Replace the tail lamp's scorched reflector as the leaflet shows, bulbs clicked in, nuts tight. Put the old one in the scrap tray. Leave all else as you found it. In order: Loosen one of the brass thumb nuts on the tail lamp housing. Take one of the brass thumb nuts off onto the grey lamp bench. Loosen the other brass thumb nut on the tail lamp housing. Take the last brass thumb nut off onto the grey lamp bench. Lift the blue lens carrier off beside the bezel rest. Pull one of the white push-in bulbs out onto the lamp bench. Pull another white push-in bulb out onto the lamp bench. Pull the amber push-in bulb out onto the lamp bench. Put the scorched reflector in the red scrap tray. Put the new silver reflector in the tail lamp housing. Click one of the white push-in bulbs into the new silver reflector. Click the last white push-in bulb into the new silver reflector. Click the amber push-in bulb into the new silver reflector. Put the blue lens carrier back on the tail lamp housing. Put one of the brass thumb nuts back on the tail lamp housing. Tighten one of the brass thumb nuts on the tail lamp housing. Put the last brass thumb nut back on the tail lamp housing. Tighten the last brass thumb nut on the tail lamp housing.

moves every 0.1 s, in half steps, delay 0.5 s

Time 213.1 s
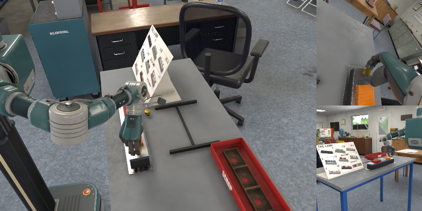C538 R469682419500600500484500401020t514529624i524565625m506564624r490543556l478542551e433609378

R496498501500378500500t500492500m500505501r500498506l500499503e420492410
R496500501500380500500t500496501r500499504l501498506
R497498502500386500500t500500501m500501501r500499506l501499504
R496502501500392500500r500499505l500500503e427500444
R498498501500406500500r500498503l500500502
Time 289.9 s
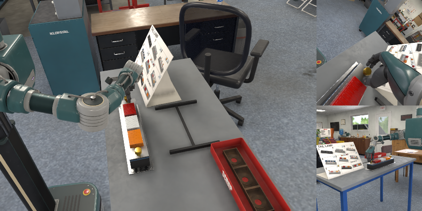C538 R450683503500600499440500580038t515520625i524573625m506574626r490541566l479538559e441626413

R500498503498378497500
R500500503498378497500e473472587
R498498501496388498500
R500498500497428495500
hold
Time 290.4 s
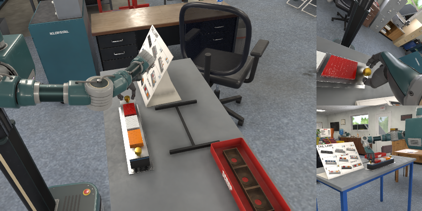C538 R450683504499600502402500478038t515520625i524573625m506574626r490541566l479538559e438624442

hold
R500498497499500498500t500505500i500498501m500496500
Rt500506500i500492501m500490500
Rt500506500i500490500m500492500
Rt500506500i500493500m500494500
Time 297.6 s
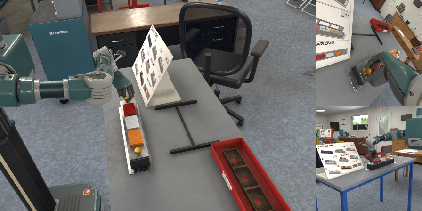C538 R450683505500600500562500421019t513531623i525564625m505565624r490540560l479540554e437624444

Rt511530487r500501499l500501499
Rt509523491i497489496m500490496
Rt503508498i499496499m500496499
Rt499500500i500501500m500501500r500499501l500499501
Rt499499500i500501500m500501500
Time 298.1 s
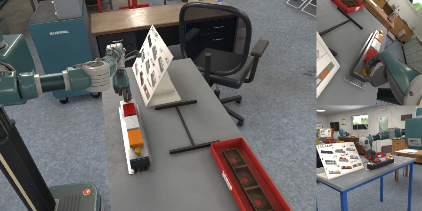C538 R450683505500600500522500403018t510531623i525563625m505565624r490541557l478541551e435619450

Rt500499500i500502500m500502500
Rt500498500i500502500m500503500
Rt501493500i500506500m500506500r500500501l501500501
Rt503486500i499512500m500511500r500500503
Rt504489501i499509501m500508501r500499503l501498505
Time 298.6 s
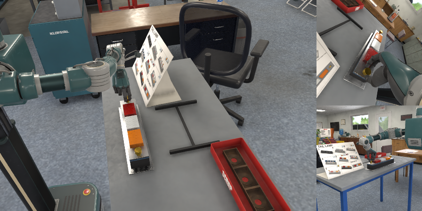C538 R450683504500600500522500403022t510529623i525565625m506566624r490541557l478541551e435619450

Rt503494501r500500506
Rt502499501i499501500l500499503
Rm501500500r500500504l500500502
R498496501l500500502
R498480501r500500502e502478499
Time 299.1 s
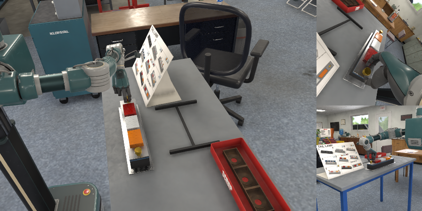C538 R450683504500600500523500403044t513517624i525576625m506576625r490540560l479540553e435619450

R497460500t501498500i500503500m500502500l500500502e504460502
R494442495500498500500t501492500i500508500m500508500e507446495
R490440485500492500500t500488500i500512500m500512500e510444483
R477448464500468500500e517442451
R463464440500442500500
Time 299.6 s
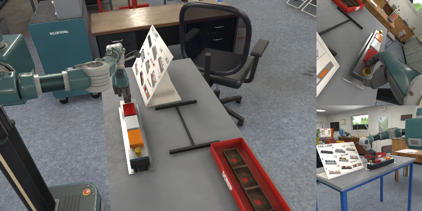C538 R450682505500600500523500403046t514516625i524577625m507577625r491540565l479539558e435618450

R449472424500426500500e522440409
R446474420500424500500e510410413
R453478433498436501500e497404433
R464486449498452501500e495436445
R480490475498474501500
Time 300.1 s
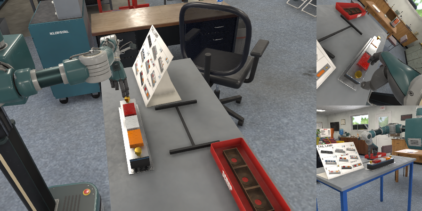C538 R446670498500600500542500409069t515505625i524589625m507589625r491540566l478539559e439605442

hold
hold
hold
hold
hold
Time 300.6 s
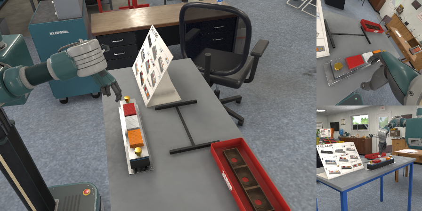C538 R436665483500600501580500440070t515504625i524589625m507589625r491540566l478539559e440588426

hold
hold
R498500504
hold
hold
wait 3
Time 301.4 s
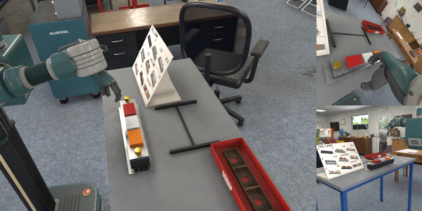C538 R436665483500600500580500440070t515504625i524589625m507589625r491540566l478539559e440588426

hold
hold
hold
hold
hold
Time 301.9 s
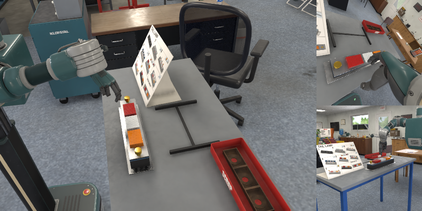C538 R436665483500600500580500440070t515504625i524589625m507589625r491540566l478539559e440588426

hold
hold
hold
hold
hold
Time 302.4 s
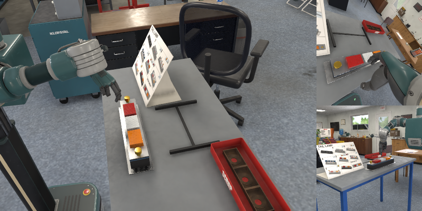C538 R436665483500600500580500440070t515504625i524589625m507589625r491540566l478539559e440588426

done
